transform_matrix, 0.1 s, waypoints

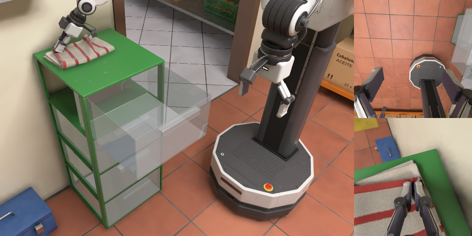R 766 -631 919, 52 -29 -80, -30 -94 15, 5. L 680 247 1112, 0 0 -100, 0 -100 0, 96. Camera 1257 534 1580, -54 -53 -65, -72 69 4
right matrix: 0.801 -0.296 0.520 0.766 -0.157 -0.943 -0.295 -0.631 0.578 0.155 -0.801 0.919; gripper: 0.005
left matrix: 1.000 0.000 -0.002 0.680 0.000 -1.000 0.002 0.247 -0.002 -0.002 -1.000 1.112; gripper: 0.096

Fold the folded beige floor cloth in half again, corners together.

right matrix: 0.800 -0.308 0.515 0.766 -0.163 -0.937 -0.308 -0.628 0.578 0.162 -0.800 0.927; gripper: 0.006
left matrix: 1.000 0.000 -0.001 0.680 0.000 -1.000 0.001 0.248 -0.001 -0.001 -1.000 1.112
